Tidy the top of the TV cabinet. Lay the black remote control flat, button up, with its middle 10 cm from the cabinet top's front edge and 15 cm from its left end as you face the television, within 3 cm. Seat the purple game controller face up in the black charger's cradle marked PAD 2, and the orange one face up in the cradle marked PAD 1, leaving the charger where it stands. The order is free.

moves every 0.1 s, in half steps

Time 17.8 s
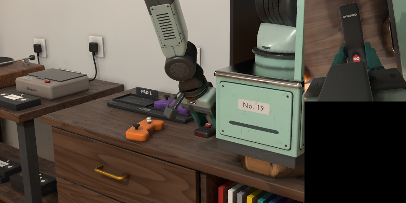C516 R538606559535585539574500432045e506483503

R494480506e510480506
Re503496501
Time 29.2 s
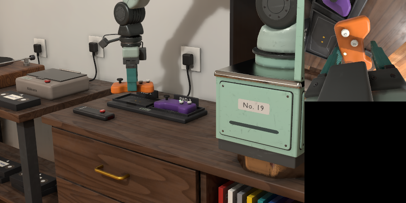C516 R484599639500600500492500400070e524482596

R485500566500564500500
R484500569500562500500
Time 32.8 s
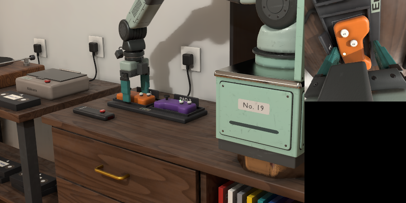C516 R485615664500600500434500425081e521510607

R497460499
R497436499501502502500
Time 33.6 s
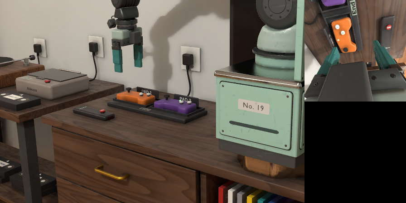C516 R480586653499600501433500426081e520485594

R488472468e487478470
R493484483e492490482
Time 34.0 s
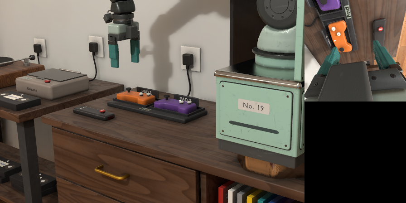C516 R478582648500600501433500426081e518482590

hold
hold
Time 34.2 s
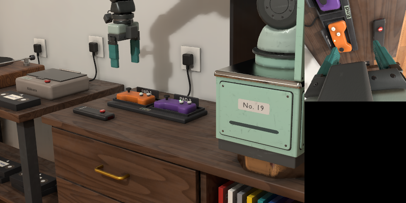C516 R478582648500600501433500426081e518482590

hold
hold
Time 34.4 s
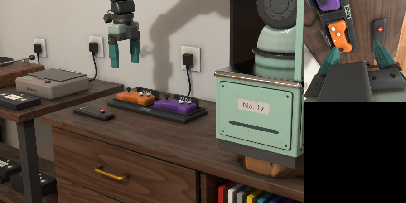C516 R478582648500600501433500426081e518482590

hold
hold
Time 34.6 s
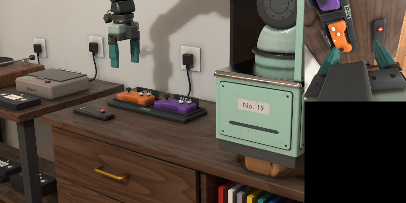C516 R478582648500600501433500426081e518482590

done
